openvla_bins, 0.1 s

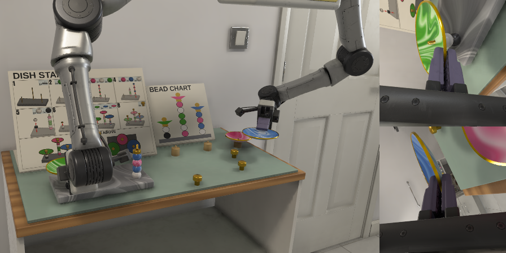R 249 7 1354, -28 66 -70, 8 74 67, 4. L -272 112 930, -44 19 88, 17 98 -13, 4. Base. Camera 1304, 5 -96 -29

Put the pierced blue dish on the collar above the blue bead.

128 128 128 128 128 128 0 128 128 128 128 128 128 70 128 128 128
